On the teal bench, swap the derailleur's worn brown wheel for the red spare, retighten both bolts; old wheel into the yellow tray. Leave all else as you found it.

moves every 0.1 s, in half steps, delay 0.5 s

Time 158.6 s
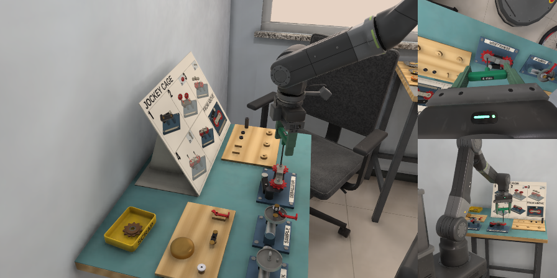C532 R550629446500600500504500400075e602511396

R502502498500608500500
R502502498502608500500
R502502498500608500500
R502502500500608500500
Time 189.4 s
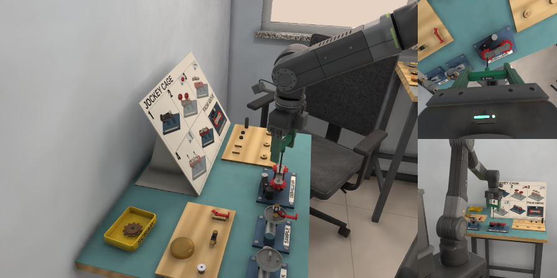C532 R546625429500600499559500581075e605508388

R502502500
hold
hold
R500502500502544500500
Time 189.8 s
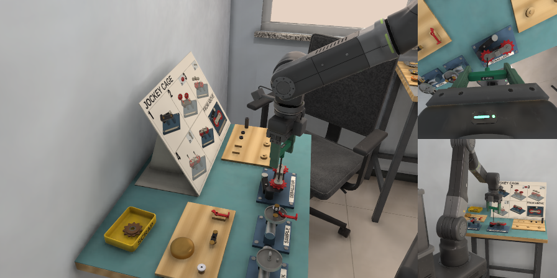C532 R546629429500600499559501581075e603509389

R500502500502590500500
R502502500502606500500
R502502500500608500500
R500502500500608500500
R500502500500608500500
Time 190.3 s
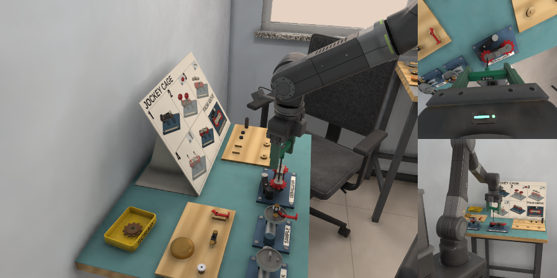C532 R546629429500600499562501578075e602510389

R500502500502610500500
R500502500502610500500
R500502500500608500500
R500502500500608500500
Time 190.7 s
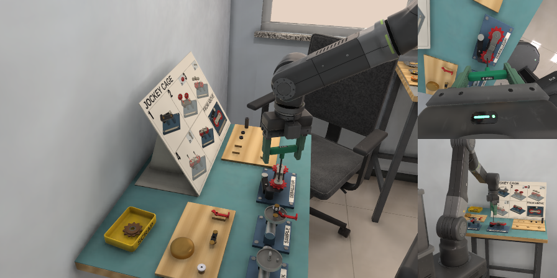C532 R546629429500600499599500510075e602510389

R500502500502608500500
R500502500502608500500
R502502500502608502500
R502502500500610502500
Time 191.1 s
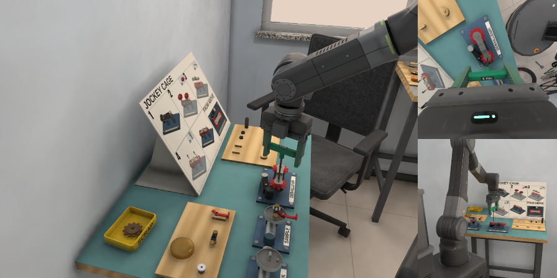C532 R546629429500600500575500434075e602510389

R500502500500610500500
R500502500500608500500
R500502500502608500500
R502502500502608502500
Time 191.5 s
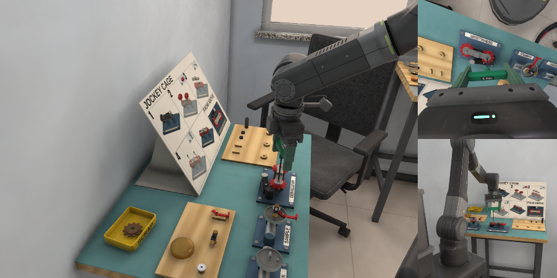C532 R546629429501600500504500400075e602510388

R502502500502608502500
R500502502500610500500
R500502502500610500500
R500502500502608500500
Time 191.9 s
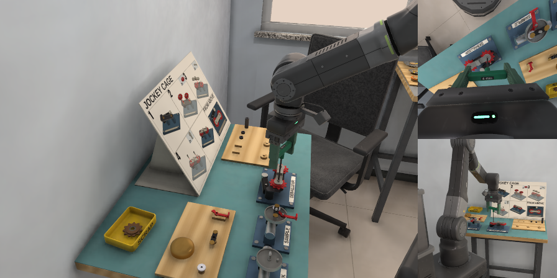C532 R546629429500600500430500429075e602510389

R502502500502608500500
R502502500502608500500
R502502500502610500500
R502500500502602500500
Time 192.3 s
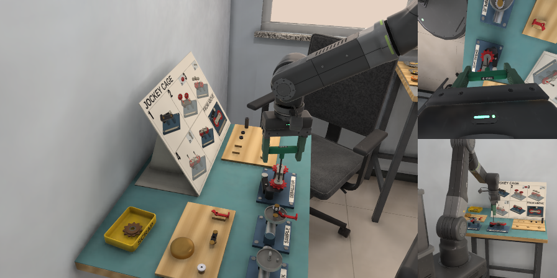C532 R546629429501600499400501503075e602510389

R502494500502562500500
R502490500500514500500
R502490500500458500500
R502494500500416500500
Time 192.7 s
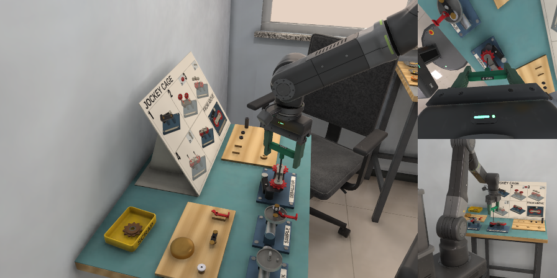C532 R546629429501600500434501575075e602510389

R500498500500398500500
R500498500500394500500
R502498498500392500500
R502498498500392502500
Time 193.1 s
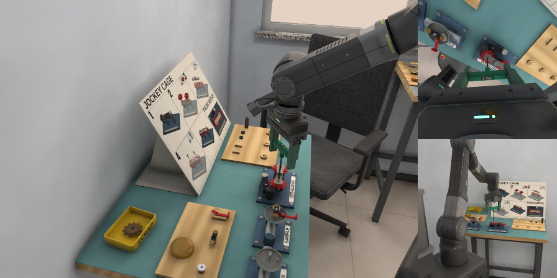C532 R546628430500600500460500592075e603509388

R502500500498394500500
R502500500498394500500
R502500500500394500500
R502498498500394500500
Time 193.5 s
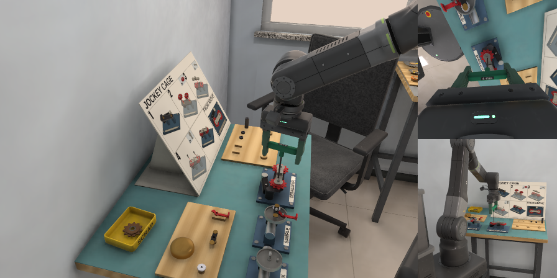C532 R546628430500600501407500538075e603509388

R502498498500392500500
R502498498500392500500
R502498500500392500500
R500498500500394500500
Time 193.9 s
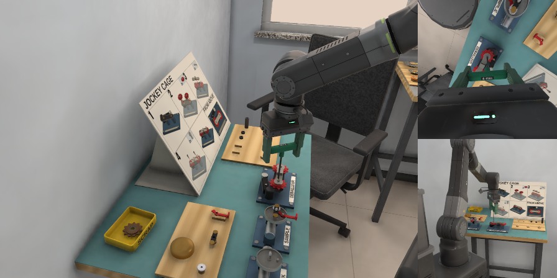C532 R546628430500600500409500458075e603509388

R502500500500394500500
R502500498500392500500
R502498498498392500500
R502498498498394500500
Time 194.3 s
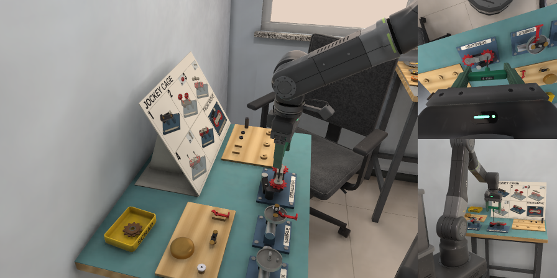C532 R546628429500600500469500405075e603509388

R502498500500394502500
R502498500500392502500
R502498498500392500500
R500500498500394500500
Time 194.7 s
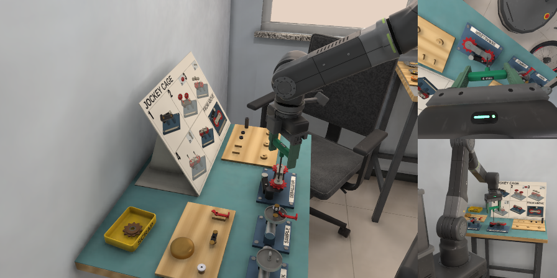C532 R546628430500600500548500412075e603509388

R500500498500394500500
R502498500500392502500
R502498500500392502500
R502498500500400500500
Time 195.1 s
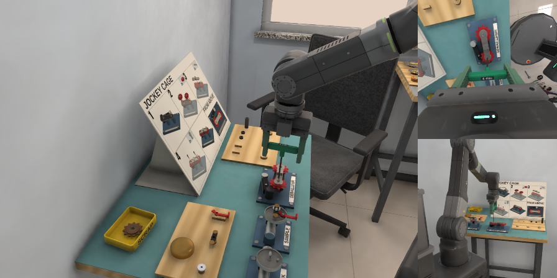C532 R546628430500600500597500475075e603509388

R502498498500438500500
hold
hold
R502500500500500500500
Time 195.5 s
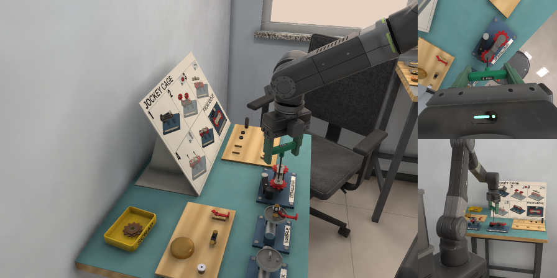C532 R546628430500600500584500554075e603509388

hold
hold
R502506498
R502512498
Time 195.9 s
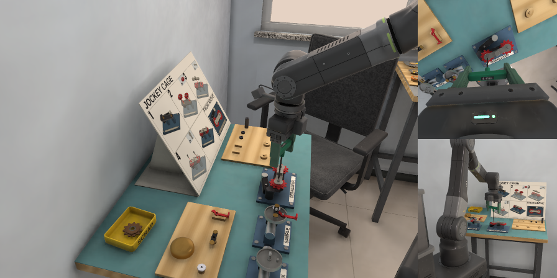C532 R546628429500600500559500581075e603509388

R502508498
hold
hold
R502502498500542500500
R502502498500586500500
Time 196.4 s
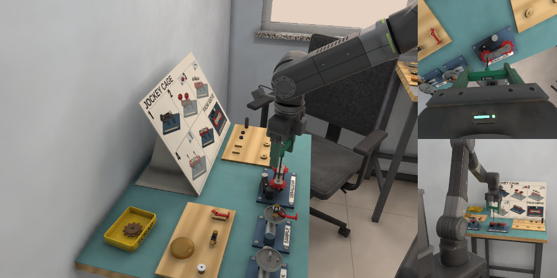C532 R546628430500600500559500581075e603509388

R502502498500600500500
R502502500500602500500
R502502500500604500500
R500502500500604498500
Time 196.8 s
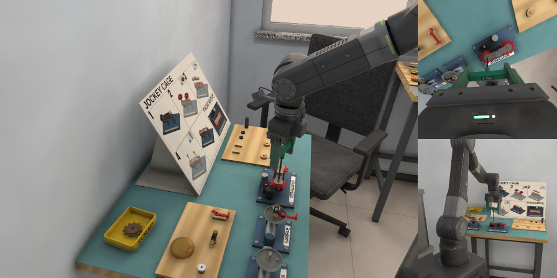C532 R546629429500600500559500581075e602509389

R500502498500602498500
R502502498500602500500
R502502498500604502500
R502502500500604500500
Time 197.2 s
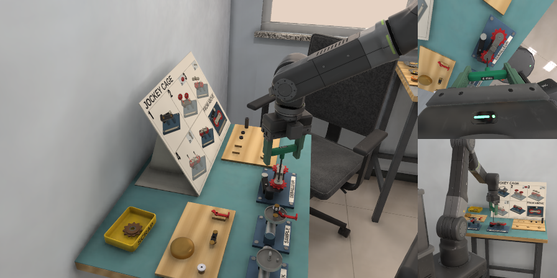C532 R546629429500600500597500524075e603509388

R500502500500602500500
R500502500500602500500
R502502498500604500500
R502502498500604500500
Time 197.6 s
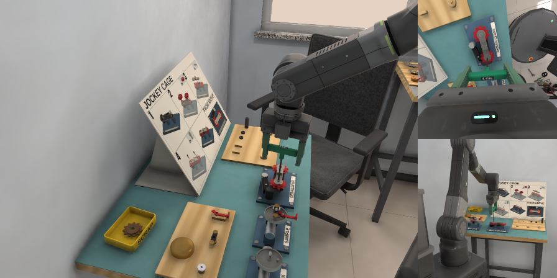C532 R546629429500600500586500449075e602510388

R502502500500604500500
R500502500500602500500
R500502500500602500500
R502502498502604500500
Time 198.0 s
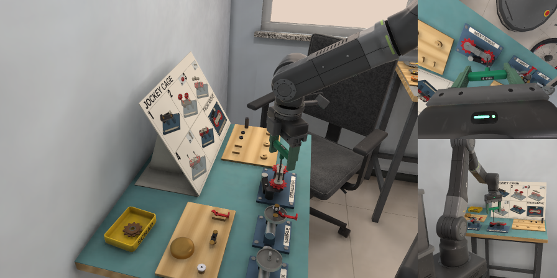C532 R546629429500600500526500403075e602510389

R502502500502604500500
R502502500500602500500
R502502500500602500500
R502500500502596500500
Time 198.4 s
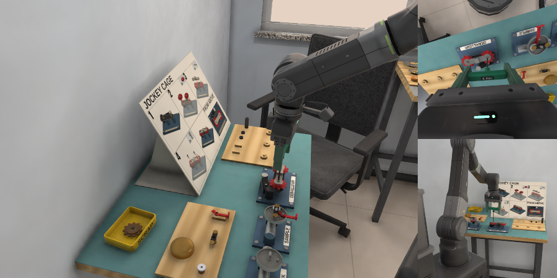C532 R546629429500600500451500413075e602510389

R502496500502560500500
R502490500500514500500
R502488500500462500500
R502492500500420500500
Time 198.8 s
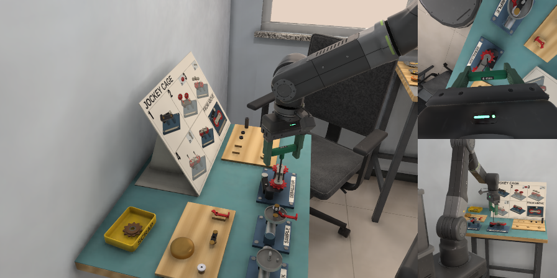C532 R546629429500600500404500473075e602510389

R502498498500402500500
R500500498500398500500
R500500498500398502500
R502500500500400500500
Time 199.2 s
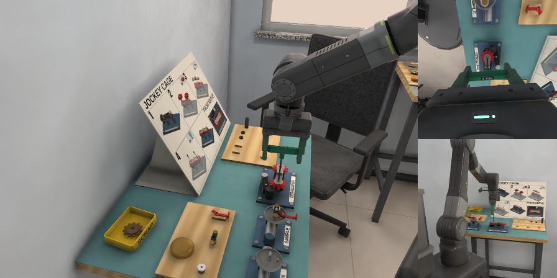C532 R546629429500600500401500516075e603509388

R504498501500400500500
R502498498500398500500
R502498498500398500500
R500498500500398500500
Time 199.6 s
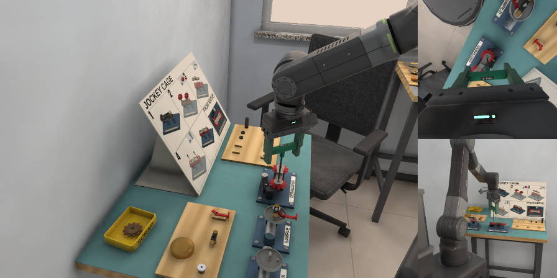C532 R546628429500600500413500450075e603509388

R500498500500398500500
R502500500500398500500
R502500498500398500500
R502498498500400500500
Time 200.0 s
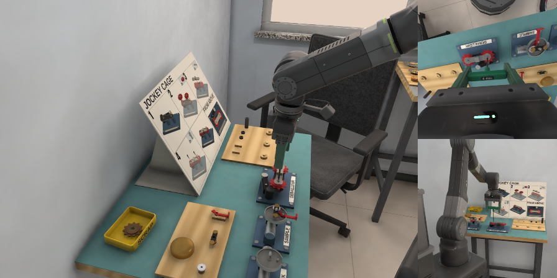C532 R546628429500600500473500404075e603509388

R502498498500400500500
R502498500498398500500
R502500500498398500500
R502500500500398502500
